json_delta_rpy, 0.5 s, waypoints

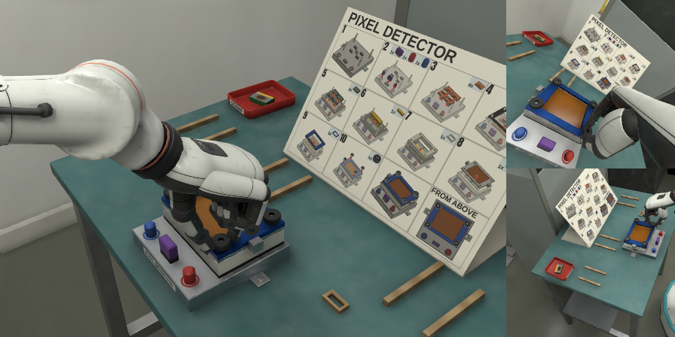R 455 -124 95, 1 0 -100, 95 -32 1, 8, tips 22 47 176, 22 88 178, 10 64 89, -14 61 79, -31 60 72. Base. Camera 68 -517 611, 61 52 -59, 64 -77 -2

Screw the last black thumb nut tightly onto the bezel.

{"arm": {"position": {"x": -0.4, "y": -0.2, "z": 0.2}, "rotation": {"roll": -0.3, "pitch": 0.2, "yaw": -23.2}, "grip": 0.00, "thumb": {"thumb_x": 3.9, "thumb_y": 22.6, "thumb_z": -7.5}, "index": {"index_x": 3.9, "index_y": -23.4, "index_z": -8.1}, "middle": {"middle_x": -0.1, "middle_y": 0.1, "middle_z": 0.0}, "ring": {"ring_x": -0.2, "ring_y": 0.4, "ring_z": -0.3}, "little": {"little_x": 0.8, "little_y": -0.4, "little_z": 0.5}}, "base": {"forward": 0.0, "left": 0.1, "turn_left": 0.0}}
